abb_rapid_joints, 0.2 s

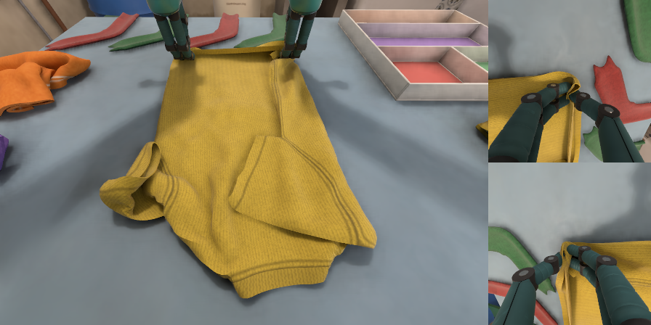R joints 102 32 -115 70 -80 48 58, 596 -98 28, 26 0 -97, -97 0 -26, 0, tips 0 -13 145, 12 4 147, -12 5 147. L joints 102 36 -116 72 -79 46 55, 598 128 26, 26 0 -97, 97 -1 26, 0, tips 0 7 147, 12 -6 148, -12 -6 147. Torso joints 484. Base. Head 0 56. Camera 179 0 207, 56 0 -83, 0 -100 0
T_ROB_R: MoveAbsJ [102.4,32.1,-114.5,70.2,-80.3,47.7,58.5], vmax, fine, tool0;
T_ROB_R: g_MoveTo 0.2;
T_ROB_R: Set_thumb [0.0,-12.9,145.4];
T_ROB_R: Set_index [11.5,4.0,147.2];
T_ROB_R: Set_middle [-11.5,4.9,146.6];
T_ROB_L: MoveAbsJ [102.1,35.6,-115.9,71.7,-79.4,45.8,55.1], vmax, fine, tool0;
T_ROB_L: g_MoveTo 0.0;
T_ROB_L: Set_thumb [0.0,7.0,146.7];
T_ROB_L: Set_index [11.5,-6.2,147.8];
T_ROB_L: Set_middle [-11.5,-6.2,147.5];
Set_torso [483.9];
Set_base [0.0,0.0,0.0];
Set_head [-0.1,56.2];

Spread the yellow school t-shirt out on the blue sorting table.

T_ROB_R: MoveAbsJ [101.6,31.4,-113.9,67.8,-79.6,48.3,56.5], vmax, fine, tool0;
T_ROB_R: g_MoveTo 0.0;
T_ROB_R: Set_thumb [0.0,-9.9,143.4];
T_ROB_R: Set_index [11.5,4.5,145.2];
T_ROB_R: Set_middle [-11.5,5.8,145.1];
T_ROB_L: MoveAbsJ [101.7,35.2,-115.4,69.9,-78.7,46.5,53.5], vmax, fine, tool0;
T_ROB_L: Set_thumb [0.0,3.0,143.7];
T_ROB_L: Set_index [11.5,-3.2,145.2];
T_ROB_L: Set_middle [-11.5,-3.7,145.0];
